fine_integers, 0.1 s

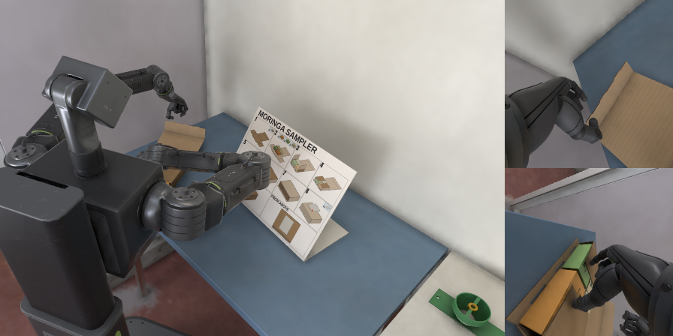R 415 120 849, 59 3 -81, -4 100 1, 46, tips 10 0 104, 12 81 104, 5 37 63, -8 34 56, -18 33 50. L 689 164 898, -19 5 -98, -93 30 20, 22, tips 13 -16 90, 14 -63 91, 5 -37 63, -8 -34 56, -18 -33 50. Base. Camera -468 -543 1709, 75 25 -62, 34 -94 4
41469,12036,84934,-447,25097,248,4625,1015,21,10392,1248,8133,10440,525,3680,6260,-850,3375,5582,-1832,3323,4982,68870,16384,89776,17709,-24301,-2311,2178,1299,-1557,9047,1354,-6325,9135,525,-3666,6277,-815,-3375,5590,-1767,-3307,5045,0,0,0

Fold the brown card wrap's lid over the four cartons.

41743,11848,83987,-417,25202,125,3152,2111,709,10479,1646,7302,10611,525,3692,6296,-855,3448,5559,-1813,3330,4981,70037,16014,88999,19865,-22367,-2326,2045,1397,-1658,9047,1354,-6225,9135,553,-3668,6272,-817,-3376,5597,-1745,-3310,5056,11,-1,-2
